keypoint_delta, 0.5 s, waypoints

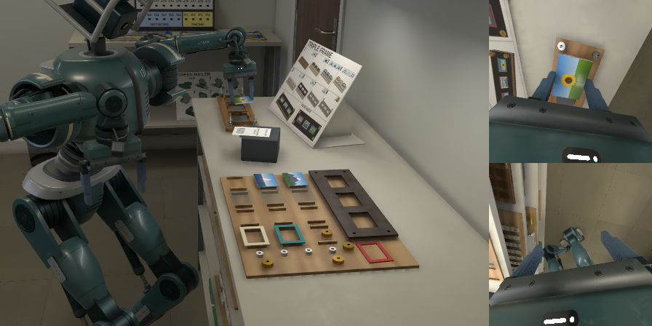R -263 573 1172, 0 100 0, -84 0 -54, 110. L 7 608 2014, 11 99 -5, -99 10 -13, 56. Base. Camera 1513, 1 39 92, 100 -3 0

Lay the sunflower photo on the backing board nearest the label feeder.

R500500500 L498554509509498502491500499 B500500500
